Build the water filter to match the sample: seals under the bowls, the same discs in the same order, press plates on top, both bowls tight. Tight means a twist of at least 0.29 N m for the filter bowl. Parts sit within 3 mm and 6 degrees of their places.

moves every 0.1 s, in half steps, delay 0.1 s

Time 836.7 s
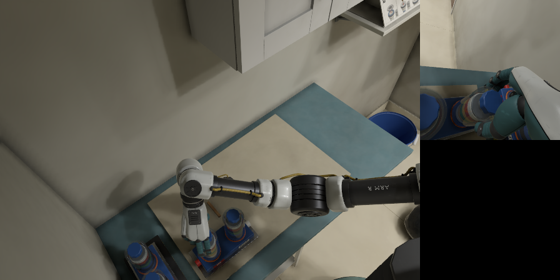C553 R468732335500600501496501400063t515509625i524587626m507586626r490540566l478539559e542696346

R504498499500592500500m500490498r500500497l501501497
R504498499500602500500t502516498i499490499m500489498r500500497
R503498497500606500500l500500498
R503496497501606502500r500500497l500500498
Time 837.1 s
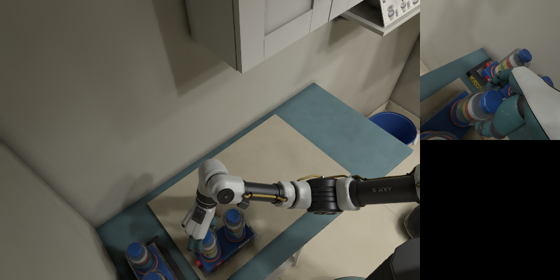C553 R468732335500600501437501422061t515510625i524586626m506586625r490540562l479540556e555711351

R504496499501606502500l500500498
R502496499500608500500r500501497l500501498
R501496497500608500500
R503496497503606501500t500516499r500501498l500501498
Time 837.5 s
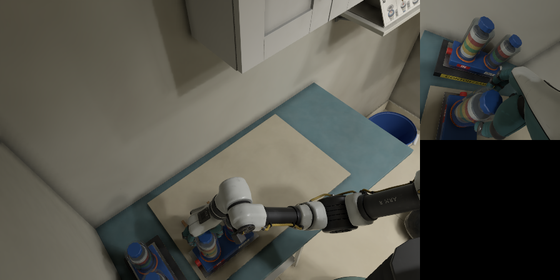C553 R468732335500600500401500489061t516510624i524585625m506585625r490540559l479540554e563720340

R504496499502606499500
R502496499502606499500i499492500m500491499r500501498l500501498
R501496497502606499500
R501496497502608499500t499518498r499501499
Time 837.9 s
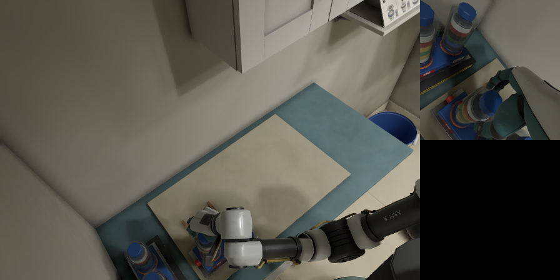C553 R468732335500600499421501561061t516509625i524585625m506584625r490541557l478541552e560719322

R502496499502606499500
R502496499502602499500
R504496499502596499500
R504496499503578501500
